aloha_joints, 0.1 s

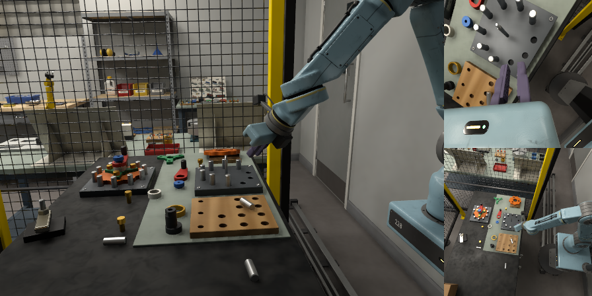R joints -3 20 2 118 -77 38 -78, 562 -59 98, 44 -46 -77, -77 -64 -5, 14. Torso joints 588. Base. Camera 685 693 318, -5 -96 -27, -100 6 -3
[-0.049, 0.352, 0.027, 2.067, -1.344, 0.661, -1.365, 0.19, 0.588, 0.000, 0.000, 0.000]

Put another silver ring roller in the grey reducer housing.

[0.037, 0.359, 0.135, 1.986, -1.049, 0.721, -1.646, 0.26, 0.588, 0.000, 0.000, 0.000]
